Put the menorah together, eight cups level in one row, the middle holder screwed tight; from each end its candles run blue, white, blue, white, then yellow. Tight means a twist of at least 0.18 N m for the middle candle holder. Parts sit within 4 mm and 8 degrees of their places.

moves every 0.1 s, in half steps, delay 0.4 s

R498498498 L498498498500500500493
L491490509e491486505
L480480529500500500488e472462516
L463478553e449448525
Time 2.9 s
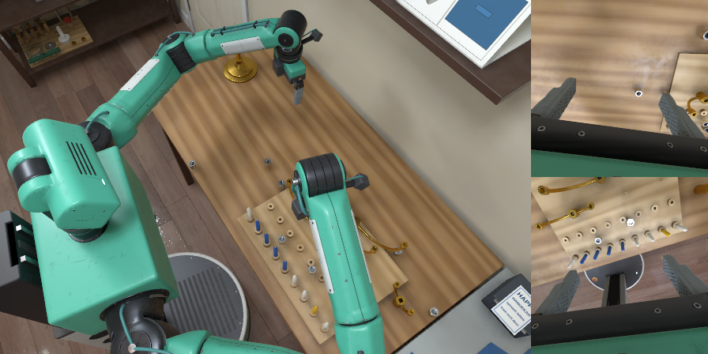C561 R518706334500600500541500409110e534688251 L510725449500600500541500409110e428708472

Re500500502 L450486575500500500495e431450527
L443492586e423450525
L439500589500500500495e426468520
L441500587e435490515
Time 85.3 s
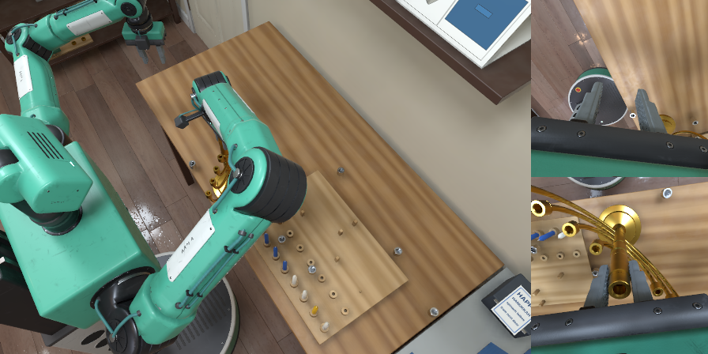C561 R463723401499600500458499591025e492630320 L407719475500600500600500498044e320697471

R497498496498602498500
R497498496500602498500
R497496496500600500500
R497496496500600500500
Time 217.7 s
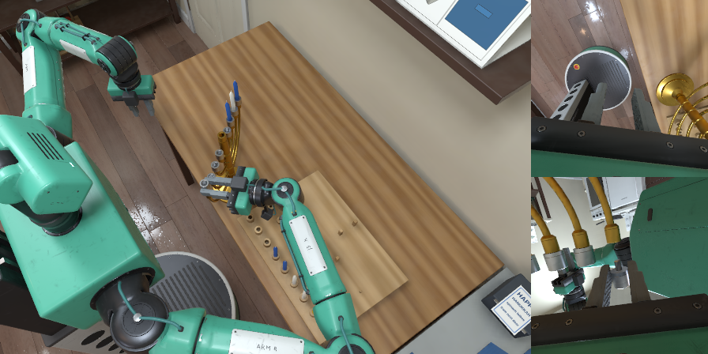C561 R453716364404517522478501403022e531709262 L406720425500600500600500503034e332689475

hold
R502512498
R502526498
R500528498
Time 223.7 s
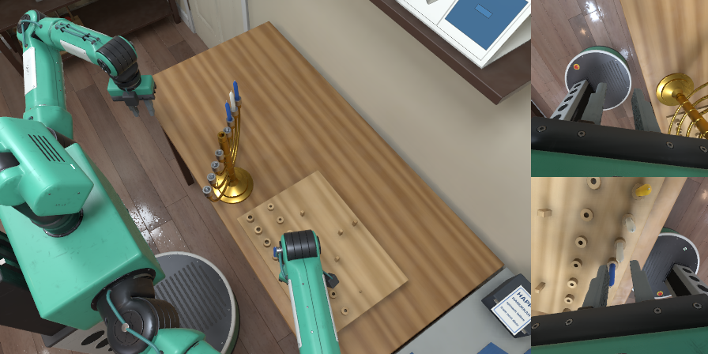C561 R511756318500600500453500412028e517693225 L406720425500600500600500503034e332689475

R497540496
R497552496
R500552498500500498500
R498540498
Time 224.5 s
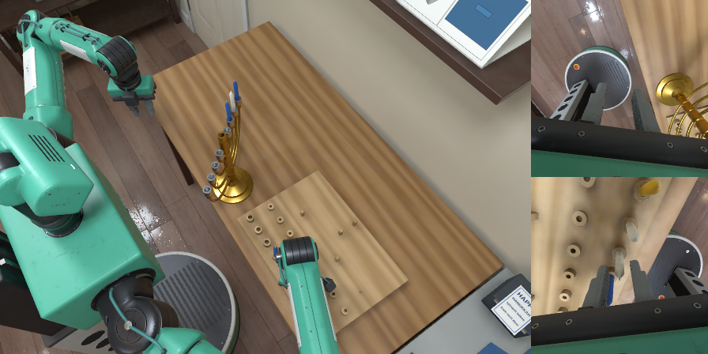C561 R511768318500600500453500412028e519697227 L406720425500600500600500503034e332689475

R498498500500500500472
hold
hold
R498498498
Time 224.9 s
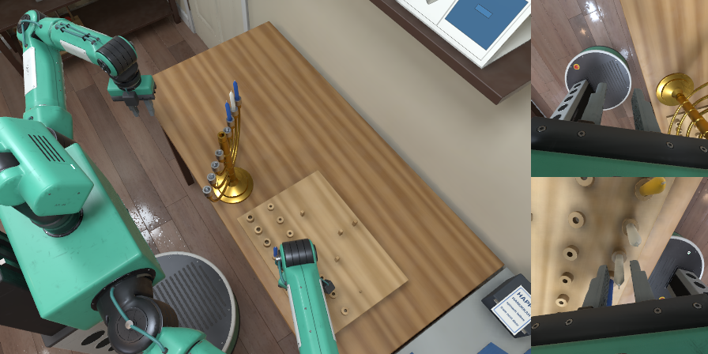C561 R511770318500600500453500412028e519698227 L406720425500600500600500503034e332689475

hold
hold
hold
R500474498
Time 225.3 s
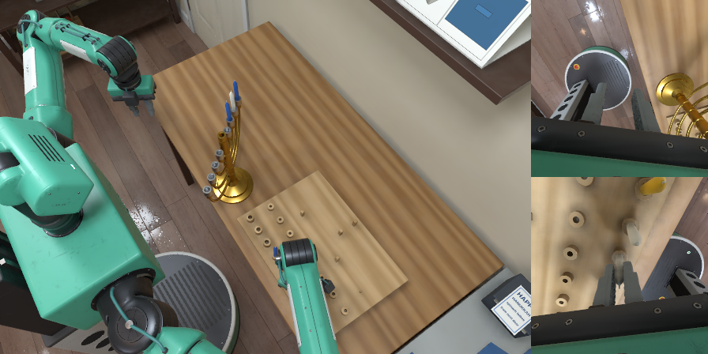C561 R511770318500600500453500412011e519698227 L406720425500600500600500503034e332689475

R500448498500502500500
R498430502500506500500e498474500
R497420510500510500500e503470508
R494410531500516500500e514462532
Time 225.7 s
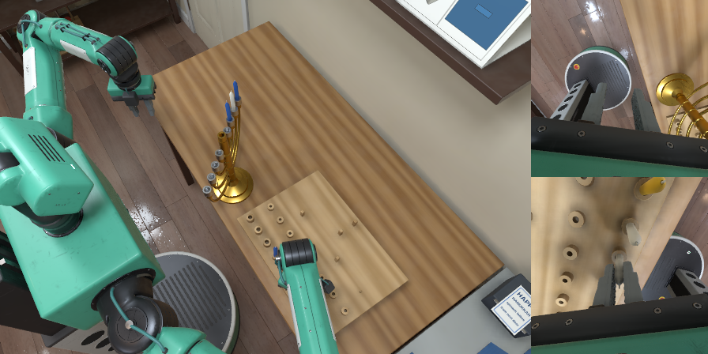C561 R511768318500600500453500412011e518697226 L406720425500600500600500503034e332689475

R492408549500518500500
R491414566498518500500
R488424578498518500500
R486436589500518500500
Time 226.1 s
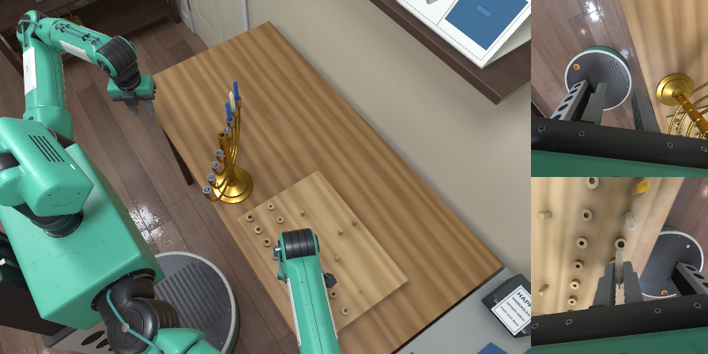C561 R510751321500600500446501416011e519690228 L406719424500600500600500503034e332689475

R484446595502518500500e524456602
R483450597502516500500e516454605
R481450595502516500500e508456604
R476448592502516500500e501458601
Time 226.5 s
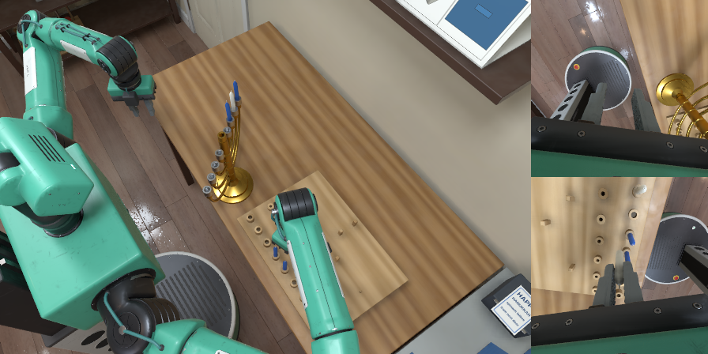C561 R508734338500600499435499424011e526681247 L406720425500600500600500503034e332689475

R471446587502516500500
R463448584502518500500
R456450581500518500500
R450448581500516500500
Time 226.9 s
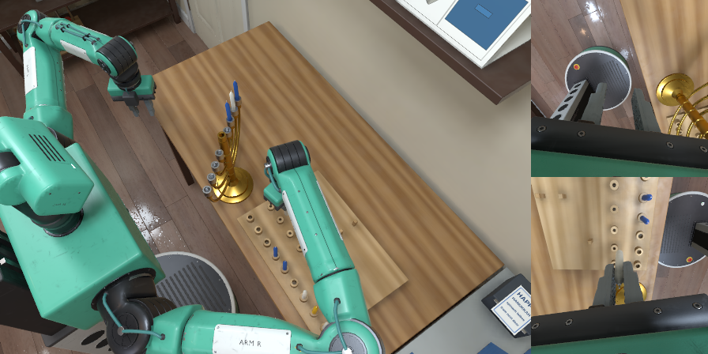C561 R504723359500600499426500433011e528670270 L406720425500600500600500503034e332689475

R444446580502516500500e468456591
R437452575502516500500e461456588
R431456572502516500500
R431458570502518500500
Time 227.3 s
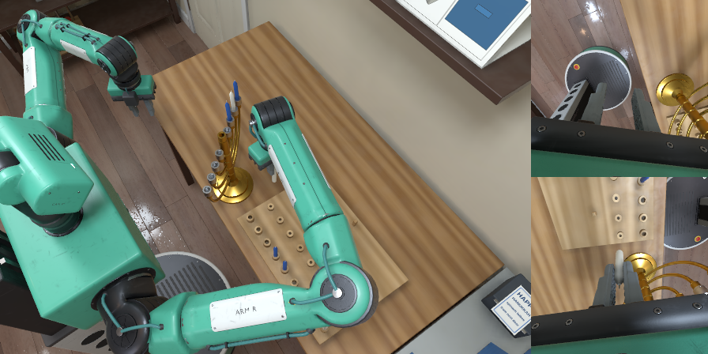C561 R495712378500600499418499443011e524662290 L406720425500600500600500503034e332689475

R430460568500518500500
R428472566500520500500
R432488562502520500500
R449510543502518500500
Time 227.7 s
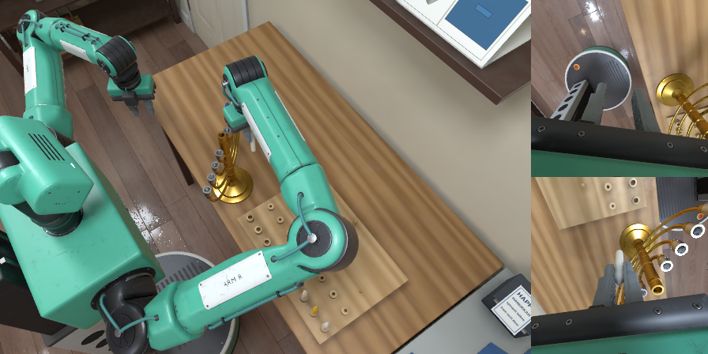C561 R481702395500600499411500455011e515653309 L406720425500600500600500503034e332689475

R472528520502514500500e482500529
R491522505
hold
R499500496500500500500
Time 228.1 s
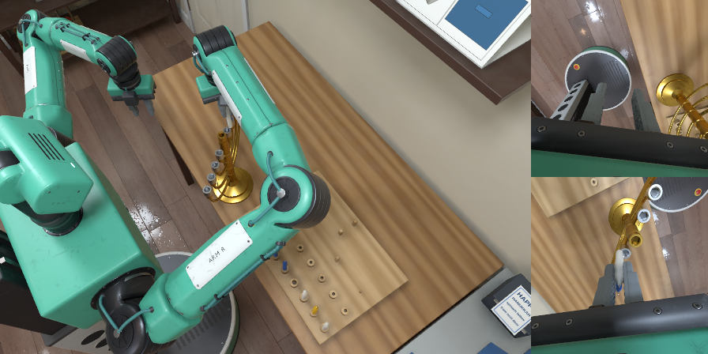C561 R466700409500600499405500469011e505650324 L406720425500600500600500503034e332689475

hold
hold
hold
R501498494
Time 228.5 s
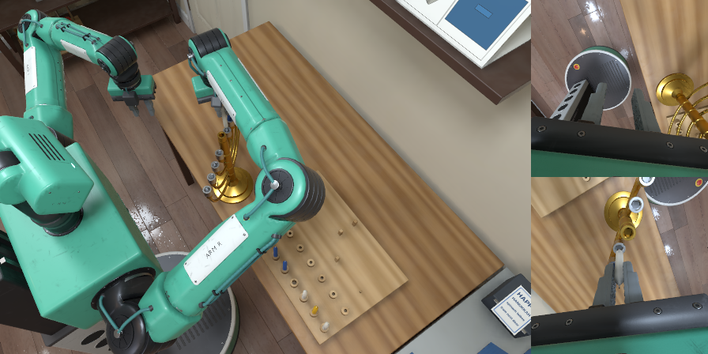C561 R465703410500600500404500471011e504649325 L406720425500600500600500503034e332689475

hold
hold
hold
R499512496
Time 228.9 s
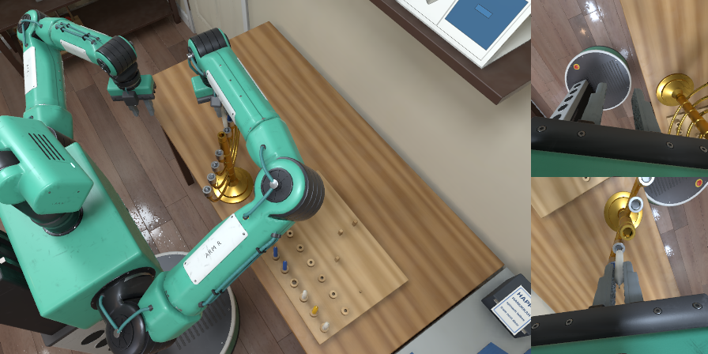C561 R465703410500600499404500471011e504650325 L406720425500600500600500503034e332689475

R499528496
R502532498500500502500
R502526498
R500514498
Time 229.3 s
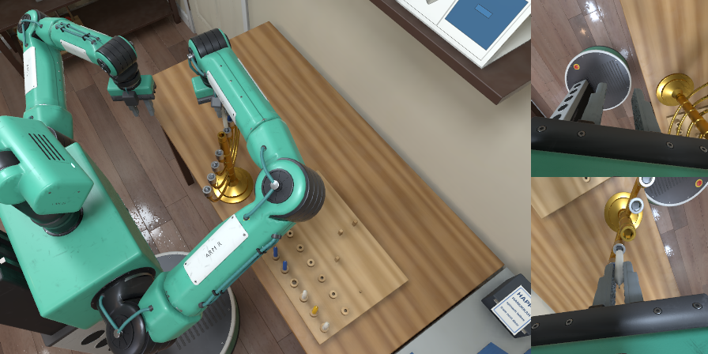C561 R465705410501600499404500471011e505650325 L406720425500600500600500503034e332689475

hold
R497498496
hold
hold
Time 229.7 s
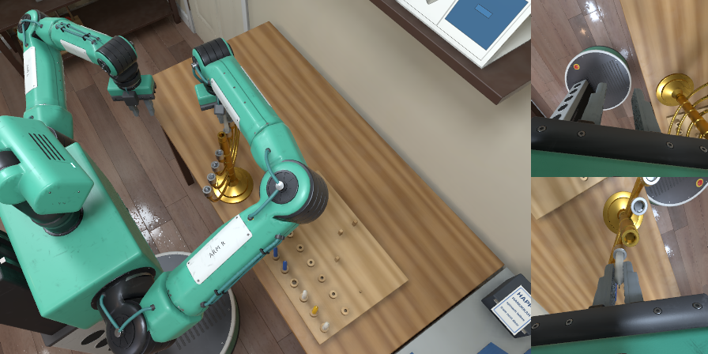C561 R466710410500600500404499471011e506653326 L406720425500600500600500503034e332689475

R499504496
R499508496500500500514
R499504496500500500513
hold
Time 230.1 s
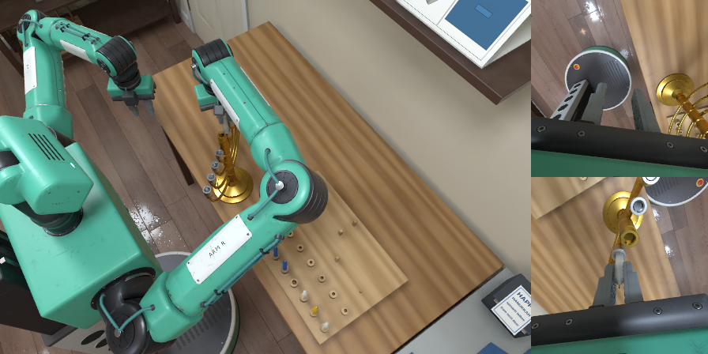C561 R466710410500600500404500471011e506653326 L406720425500600500600500503034e332689475

hold
R499494496
R499470496
R499444496
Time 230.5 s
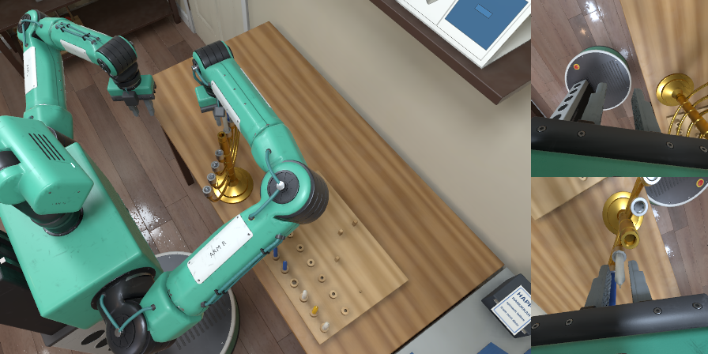C561 R466711410500600499404499471024e507653326 L406720425500600500600500503034e332689475

R497434494
R501440490500500500504
R516460466
R534480435
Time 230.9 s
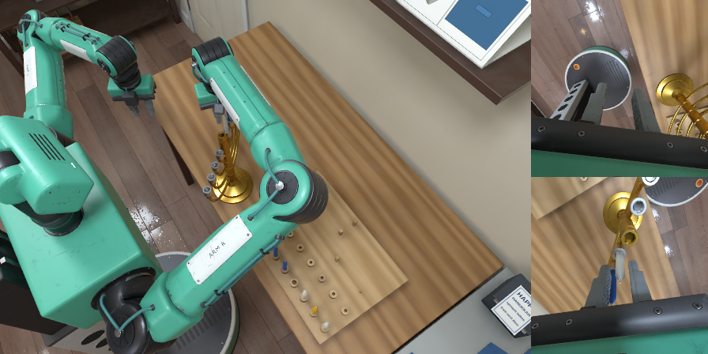C561 R466705410499600499404499471024e506651325 L406720425500600500600500503034e332689475

R545498411e540498420
R548508403
R545516401
R544520405
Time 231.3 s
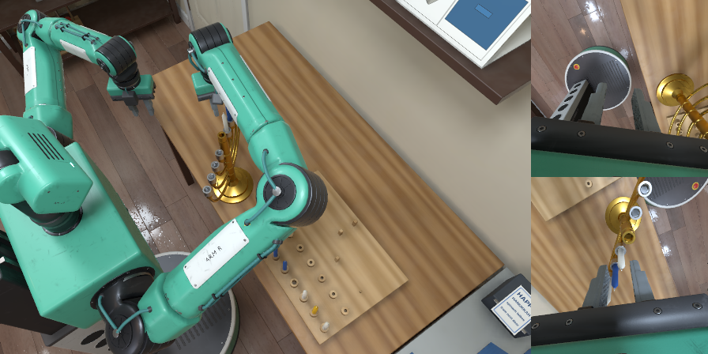C561 R469696403500600499404499471028e508648318 L406720425500600500600500503034e332689475

R546528407
R548534407e530528405
R546536407
R544536407
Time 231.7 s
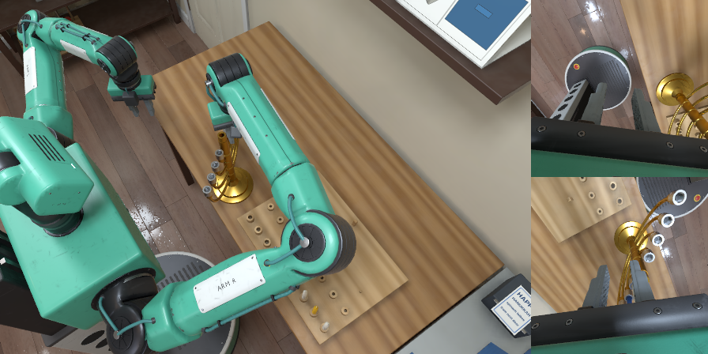C561 R479699382500600500404500471028e517650297 L406720425500600500600500503034e332689475

R542542408
R541546412
R539552416e506544406
R539556418e498544409
